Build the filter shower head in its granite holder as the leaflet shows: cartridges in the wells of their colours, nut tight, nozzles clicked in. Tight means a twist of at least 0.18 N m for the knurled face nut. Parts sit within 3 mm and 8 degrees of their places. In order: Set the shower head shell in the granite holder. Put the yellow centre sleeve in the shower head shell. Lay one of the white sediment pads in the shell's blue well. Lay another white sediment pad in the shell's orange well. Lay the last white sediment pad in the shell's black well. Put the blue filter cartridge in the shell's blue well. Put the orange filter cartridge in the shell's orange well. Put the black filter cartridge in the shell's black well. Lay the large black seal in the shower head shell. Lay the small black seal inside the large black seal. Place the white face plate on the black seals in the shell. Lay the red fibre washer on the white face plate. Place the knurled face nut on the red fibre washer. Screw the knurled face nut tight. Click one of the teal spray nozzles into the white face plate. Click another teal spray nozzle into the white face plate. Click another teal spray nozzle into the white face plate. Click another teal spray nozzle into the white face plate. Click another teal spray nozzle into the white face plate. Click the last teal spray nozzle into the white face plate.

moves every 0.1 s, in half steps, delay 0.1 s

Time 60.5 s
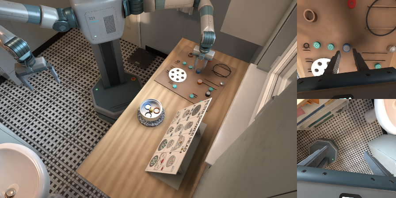C557 R357710410500600500406500466128e291622460 L583758478500600500588500452044e583680563

hold
hold
hold
hold
hold
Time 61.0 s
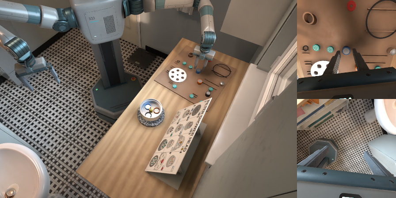C557 R357710410500600500406500466128e291622460 L584759479500600500588500452044e583680563

L496498499
hold
hold
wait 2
L499504501
